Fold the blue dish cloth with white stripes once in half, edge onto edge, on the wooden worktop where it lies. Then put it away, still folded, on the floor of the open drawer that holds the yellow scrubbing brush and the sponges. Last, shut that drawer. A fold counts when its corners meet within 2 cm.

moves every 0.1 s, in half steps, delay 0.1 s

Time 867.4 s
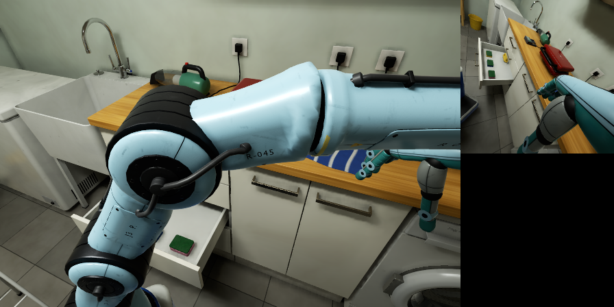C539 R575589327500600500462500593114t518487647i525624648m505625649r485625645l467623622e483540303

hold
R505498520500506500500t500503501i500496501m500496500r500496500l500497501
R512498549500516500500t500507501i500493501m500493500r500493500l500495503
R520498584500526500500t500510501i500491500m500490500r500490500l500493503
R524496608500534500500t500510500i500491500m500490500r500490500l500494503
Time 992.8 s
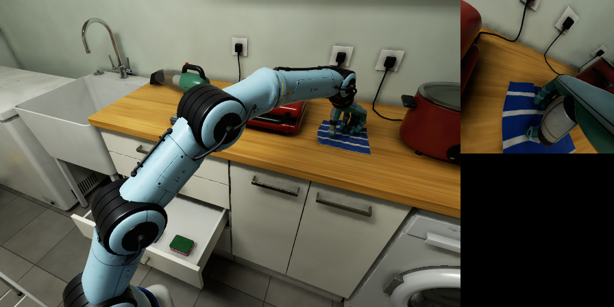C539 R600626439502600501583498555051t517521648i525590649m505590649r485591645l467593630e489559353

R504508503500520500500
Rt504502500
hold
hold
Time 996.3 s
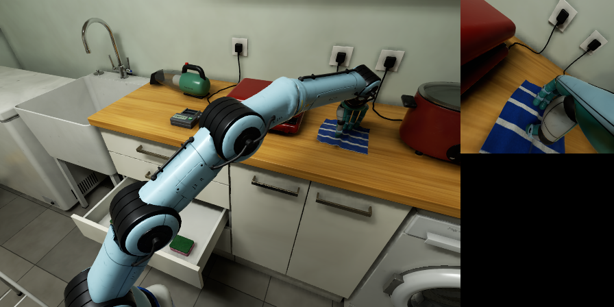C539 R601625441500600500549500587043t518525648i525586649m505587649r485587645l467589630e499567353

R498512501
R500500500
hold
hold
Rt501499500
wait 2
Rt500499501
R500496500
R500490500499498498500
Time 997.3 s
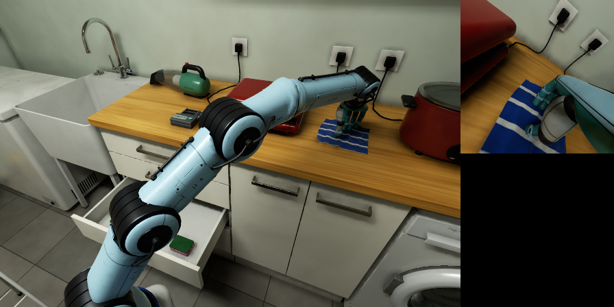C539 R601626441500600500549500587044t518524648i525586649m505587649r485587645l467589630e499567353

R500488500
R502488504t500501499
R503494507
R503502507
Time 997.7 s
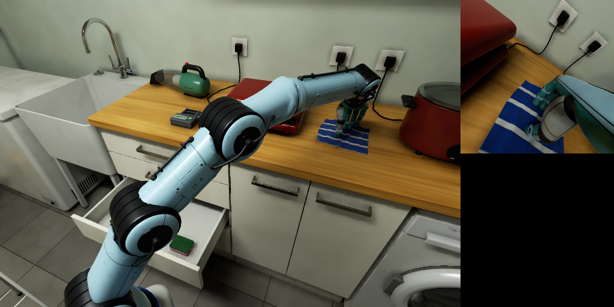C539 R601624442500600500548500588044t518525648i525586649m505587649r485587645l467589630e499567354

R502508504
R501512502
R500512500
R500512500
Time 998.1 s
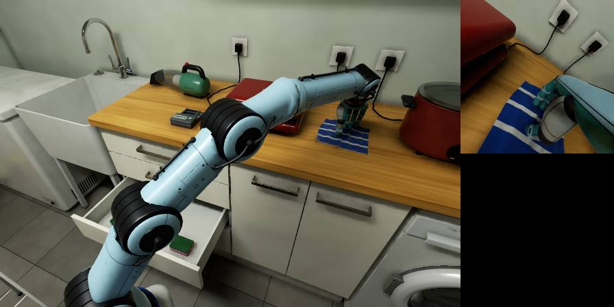C539 R602625443500600500548500588044t518525648i525586649m505587649r485587645l467589630e500568354

R499510498
R500514500
R500500500t500500501i500501501
hold
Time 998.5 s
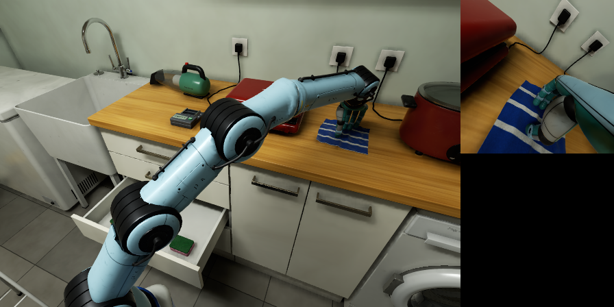C539 R602626443501600500548500587044t518525648i525586649m505587649r485587645l467589630e500568354

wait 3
Rt500499500
Rt500503500i500497500m500498501r500497500l500498500
R500504500t500506499i500494499m500495500r500494500l500495500
Ri500493500m500495500
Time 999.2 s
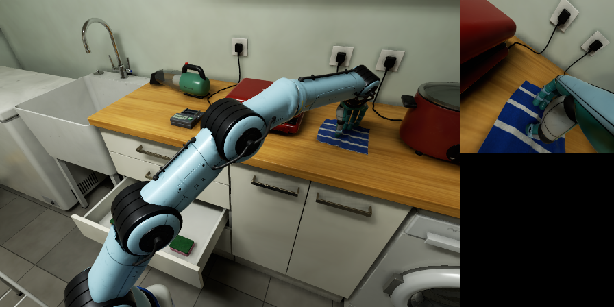C539 R602626443501600500548500587039t518528648i525584649m505585649r485584645l467587630e500568354

R499506498t500505500i500495500m500494500r500494500l500495500
Ri500495500m500495500r500494500l500495500
R499508498t500503500i500494500m500495500r500494500l500495500
Rt500504500i500494500m500495500r500494500l500495500
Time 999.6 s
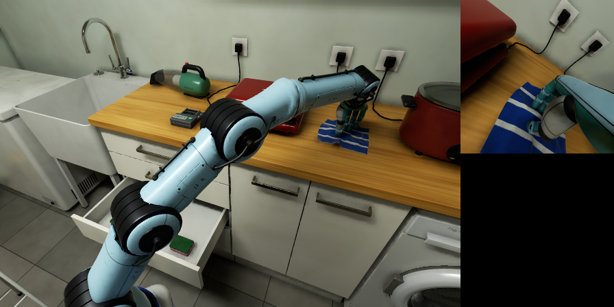C539 R602626442501600500548500587027t518532648i525577649m505578649r485576645l467581630e500567354

Rt500505500i500494500m500495500r500494500l500495500
Rt500505500i500494500m500495500r500494499l500495500
Rt500505500i500494500m500495500r500494499l500495500
Rt500506500i500494500m500495500r500494500l500495500
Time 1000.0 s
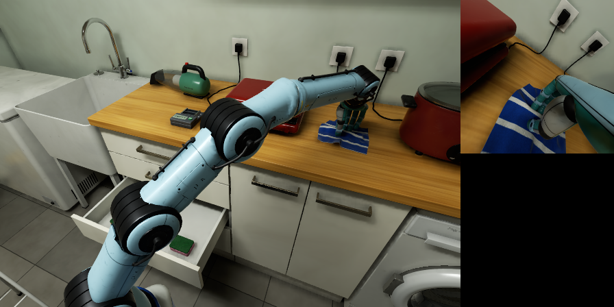C539 R602626442501600500548500587016t518536648i525570650m505571649r485569644l467574630e500567354

Rt500506500i500494500m500494500l500495500
R500508500t500507500i500493500m500494500r500495500l500495500
Rt500508499i500493499m500494499r500494500l501495500
Rt500509499i500493499m500494500r500494500l501495500
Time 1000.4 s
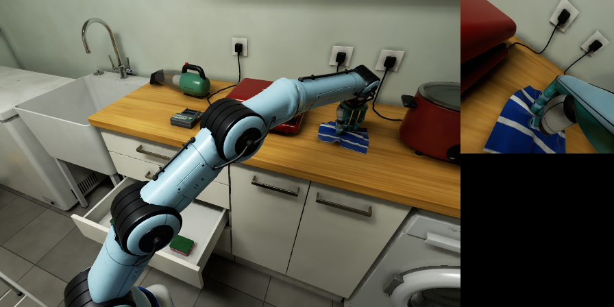C539 R602625442500600500548500587004t518541649i525562650m505564649r485562645l467567630e500568354

Rt500509499i500495499m500495500r500495500l500495500
Rm500495500l500495500
Rt500509499l500495500
Rt500510497i499495498
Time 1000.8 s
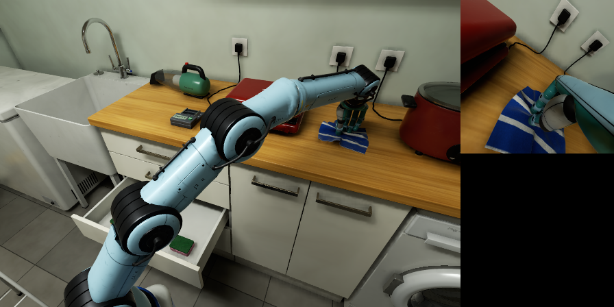C539 R602625442500600500548500587000t518544650i526560650m505560650r485557645l467561630e500568354

Rt501517495i499491497m500495498l500499500
R501508502t502523492i498488496m501493497
Rt502524492
hold
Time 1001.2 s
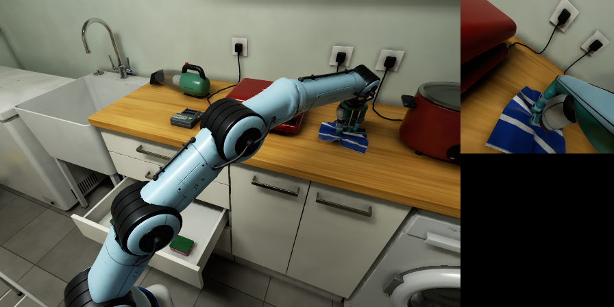C539 R602625442500600500548500587000t517544649i525560649m505557649r485557645l467560630e500568354

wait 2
R499492498
R497474495503500501500
R491458482507500497500
R485450472513502494500
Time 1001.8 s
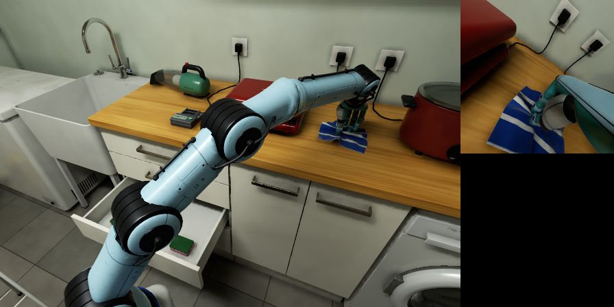C539 R601624442500600500548500587000t517545649i525560649m505557650r485557645l467560630e499566353

R485466474513502494500
R491484485
hold
hold
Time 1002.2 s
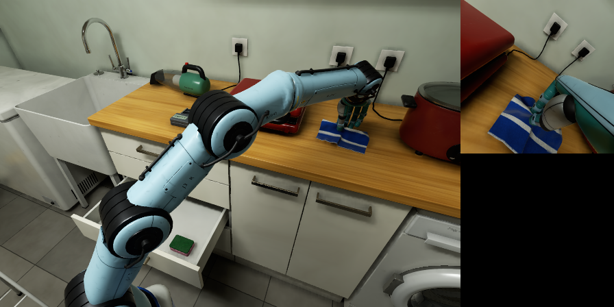C539 R599618439503600506549493587000t517545649i525560649m505557650r485557645l467560630e494561348

hold
R500498500
hold
hold
R500498500
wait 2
R489492481508500494500
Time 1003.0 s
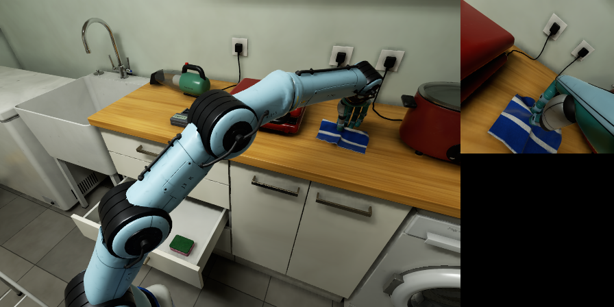C539 R599618439503600506549493587000t517545649i525560649m505557650r485557645l467560630e495561348

R478486462519498489500
R468482442524500486500
R467488438526500485500
R465494439524500486500
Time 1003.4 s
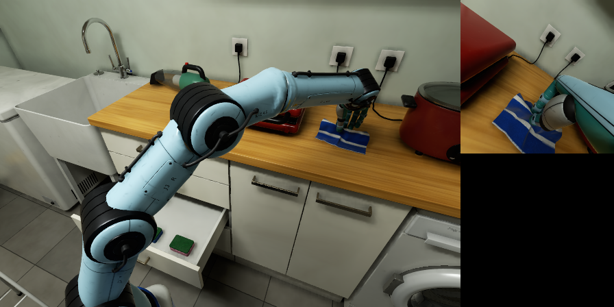C539 R595616432510598518547479585000t517545649i525560649m505557650r485557645l467560630e485552339

R467494438524500486500
R467496440520500491500
R469498439516502492500
R467500440513500494500
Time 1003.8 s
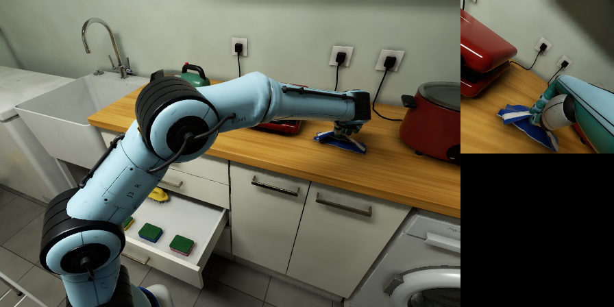C539 R590615422517594531546465582000t517545649i525560649m505557650r485557645l467560630e476547330

R466502441513500494500
R466506443511500495500
R469510444511500495500
R469516444510500493500
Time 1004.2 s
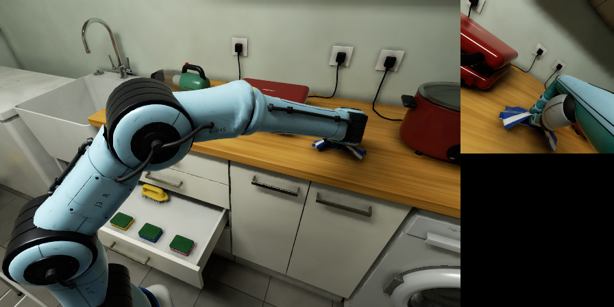C539 R585615412521590538544457579000t517545649i525560649m505557650r485557645l467560630e468545323

R469520444512500492500
R471528447511500495500
R473532451507500497500
R476538458
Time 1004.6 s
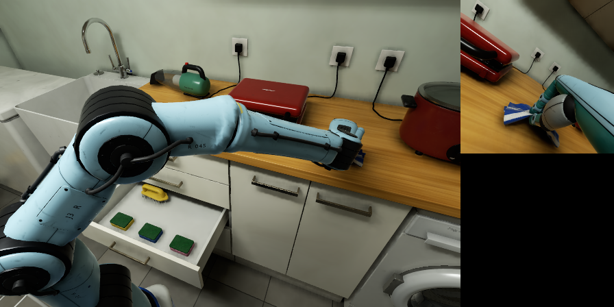C539 R580619403524587543543451576000t517545649i525560649m505557650r485557645l467560630e461546318

R481536465
R487526477
hold
Rm500495497
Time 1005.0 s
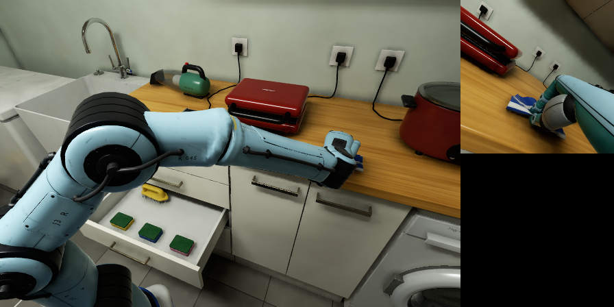C539 R577624399524587544543450575000t517545649i525560649m505558650r485557645l467560630e459547316

hold
R500502500
hold
R499500498496500502500t502519493i500491497m500498498r500503500l500502500
R498496496492500506500t502504497i501508502m500510500r500508500l499509501
R497490495486498509500t501485500i500520501m500519501r500520501l499524501
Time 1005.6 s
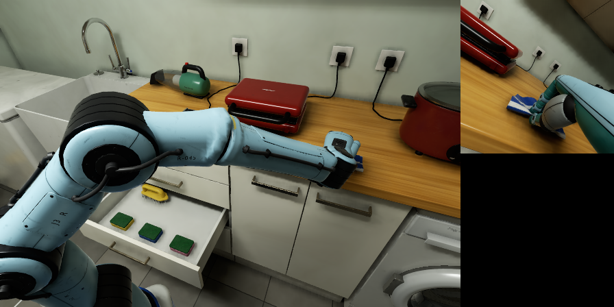C539 R577624398523588542543452577000t517546649i526561650m504561649r485560645l467563630e459547316

R497484495483498510500t501480499i499524499m501521500r500522500l500525500
R500474496478494510500t500481500i499519498
R506456493473486513500m500510500r500510499l501507499
R518448496472478511500i500503500r500506500l501502499
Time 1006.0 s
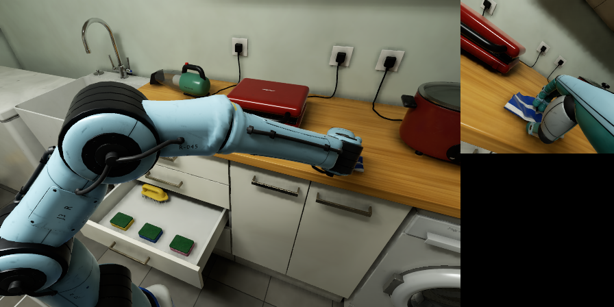C539 R576620397516593532543464583040t518526648i525586649m505582649r485583645l467588630e461543317

R534452502473468508500
R545464510478462504500m500501500
R552472516481458502500
R553474519483456501500t500501500
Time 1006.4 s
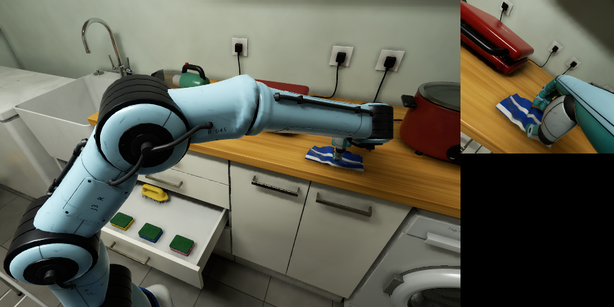C539 R582613398508598520525478594043t518525648i525586649m505585649r485586645l467589630e473544321

R556476520486456502500
R554476521486456502500
R553476519486456502500
R551476520485458501500
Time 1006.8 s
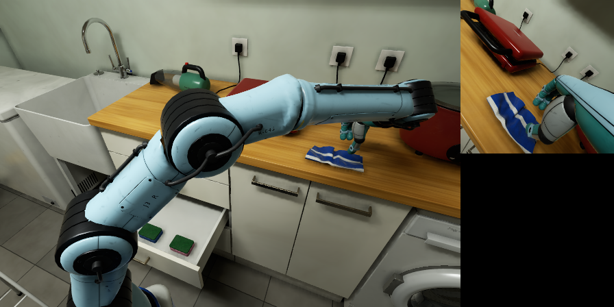C539 R591609401503599512499488599042t518526648i525586649m505585649r485586645l467589630e492553328

R548478517485460501500
R543480517487464501500
R533486513490472502500
R525490510494480501500
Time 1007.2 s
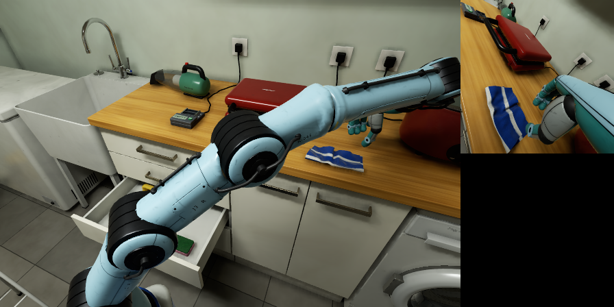C539 R599605403500600505478496597042t518526648i525586649m505585649r485586645l467589630e509568335

R517492508496484500500
R518490509496486500500
R518492509496486502500
R515494508496488502500e567602530
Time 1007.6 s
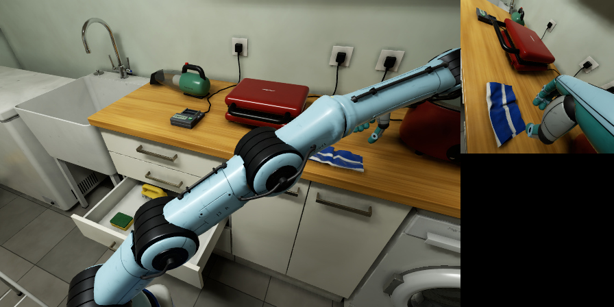C539 R602604404500600502469498595042t518526648i525586649m505585649r485586645l467589630e519580340

R508500503496490502500e554588525
hold
R497502499
hold
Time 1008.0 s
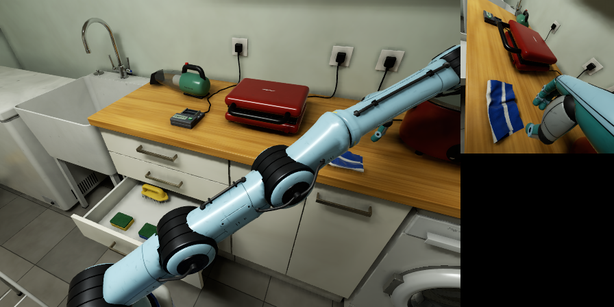C539 R604604405500600500465500594042t518526648i525586649m505585649r485586645l467589630e525590343

hold
hold
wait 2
R500498504502504499500
R494500505501510497500
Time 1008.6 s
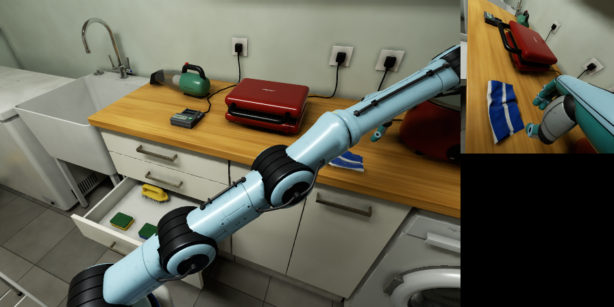C539 R603604405500600500465500594042t518526648i525586649m505585649r485586645l467589630e525589342

R484502503502514495500
R478502501504516494500
R478504501504516494500e426396475
R473506504505522491500e417396473
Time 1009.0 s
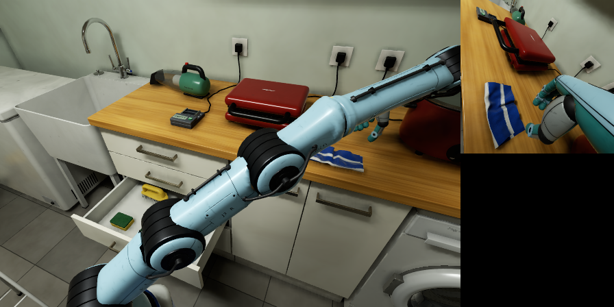C539 R601604406502600501472499596042t518526648i525586649m505585649r485586645l467589630e513571339

R464508508506530490500e398388471
R453508509507538488500e385390468
R451510510509540487500
R450510510508540485500
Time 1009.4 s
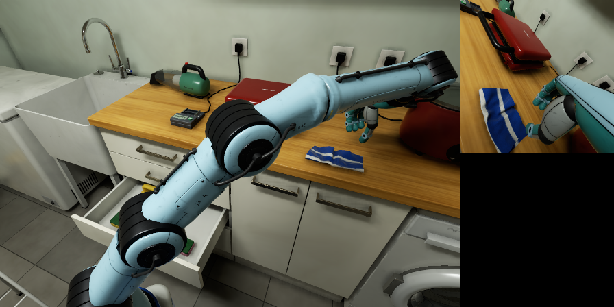C539 R596606407507600504490497599042t518526648i525586649m505585649r485586645l467589630e496554334

R451510512508540485500
R451512512508542485500
R452514511508542485500
R456516510506540484500
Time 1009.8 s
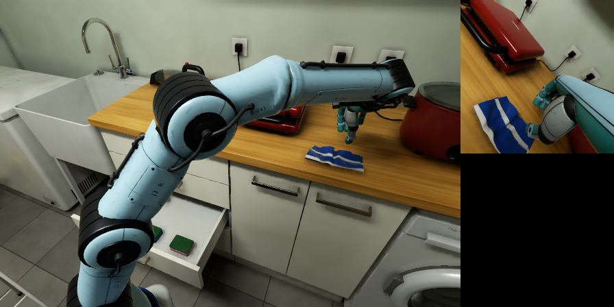C539 R588608409516599506514492599042t518526648i525586649m505585649r485586645l467589630e478543330

R460518508503540483500
R462520509503540483500
R463520506503540483500
R464520508502540481500
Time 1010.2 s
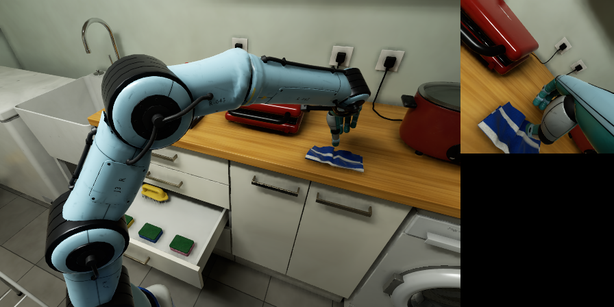C539 R581612411526597503536487592042t518526648i525586649m505585649r485586645l467589630e465537327

R464520508500540482500
R468518508501536484500
R473514508502530486500
R477512508501524488500
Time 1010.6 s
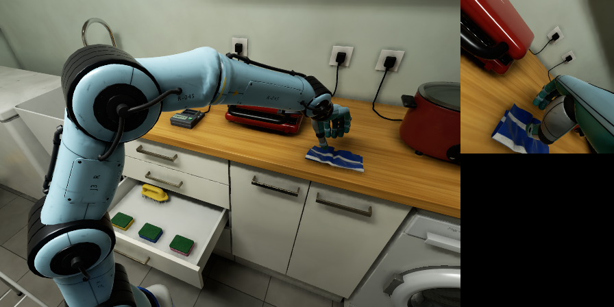C539 R576615411535594497555482582042t518526648i525586649m505585649r485586645l467589630e456534327

R484508508500516491500
hold
hold
R500500500500500500500
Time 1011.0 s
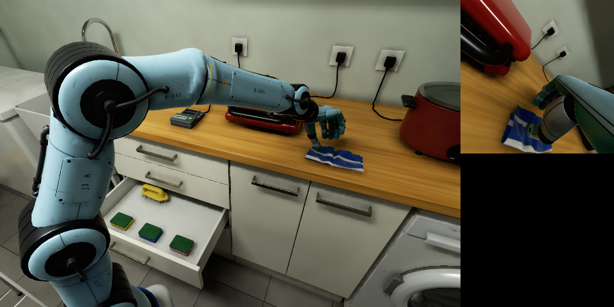C539 R574616412539592494561479576042t518526648i525586649m505585649r485586645l467589630e454534327

hold
hold
hold
hold
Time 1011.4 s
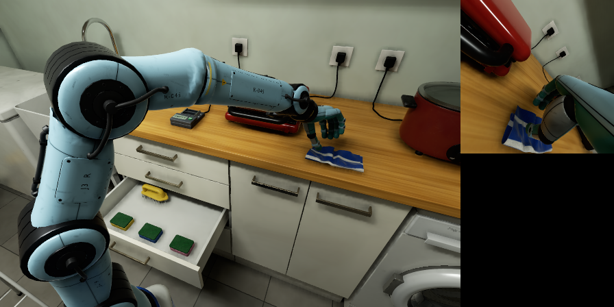C539 R574616412539592494561479577042t518526648i525586649m505585649r485586645l467589630e454534327

hold
R500502500
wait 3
R502500495499490503500t500499500i500501500m500501500r500501500l500501500
R505498491497482504500t500495500i500504500m500505500r500505500l500505500
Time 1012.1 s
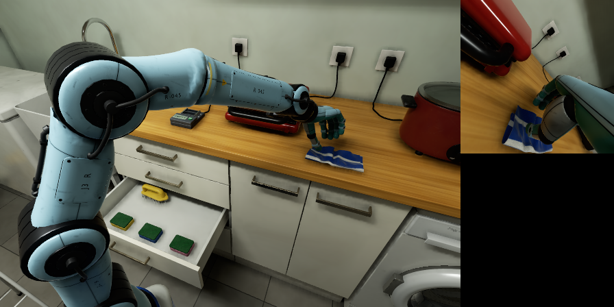C539 R574616412539592494561479577042t518526648i525586649m505585649r485586645l467589630e454534327

R508496489497476504500t500492500i500508500m500508500r500508500l500508500
R509496491495470504500t500490500i500510500m500510500r500510500l500510500
R513494490496462506500t500489500i500510500m500510500r500510500
R513494490494458507500l501504500
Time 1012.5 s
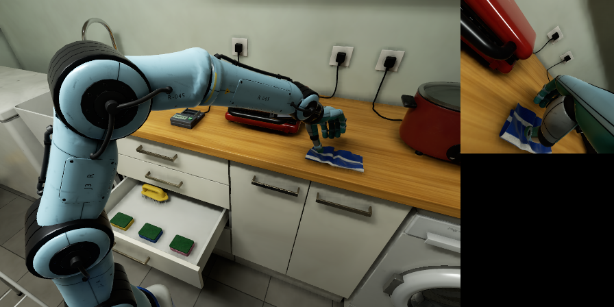C539 R575616410537593497549483585061t518517648i525596649m505595650r485596645l467599630e457534326

R514492487496454506500l500503500
R514492487496454506500l500503500
R514494487495454509500
R514494487495454509500
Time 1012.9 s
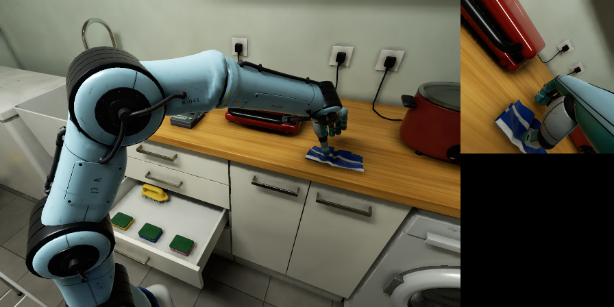C539 R577615409533594504525487596071t518511648i525600649m505600649r485601645l467603630e463536325

R513494485495454509500
R515494484495454509500
R515494484494454507500
R513496485493454508500
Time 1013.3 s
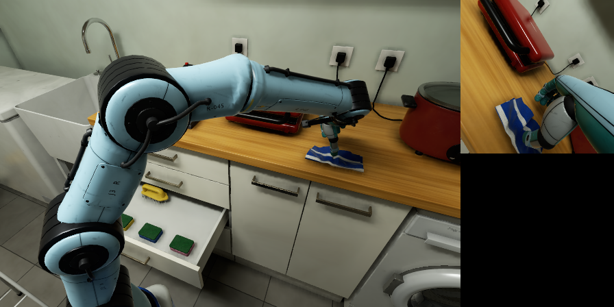C539 R579614407527596510499490600072t518511648i525600649m505600649r485601645l467604630e473540326

R513500485493456508500
R510502489492456506500
R511504490494454505500
R509506491493454503500
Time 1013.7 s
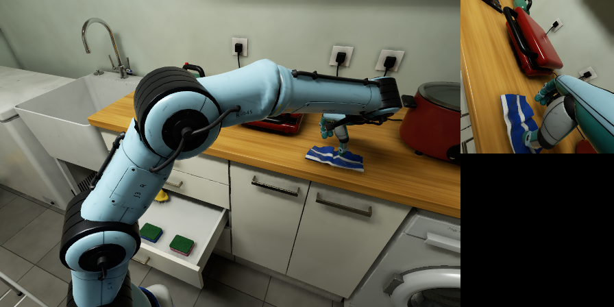C539 R581614405522597512473494596072t518511648i525600649m505600649r485601645l467604630e483545329

R509506491493454503500
R507506492493454503500
R507506492491456504500
R507508492491456504500
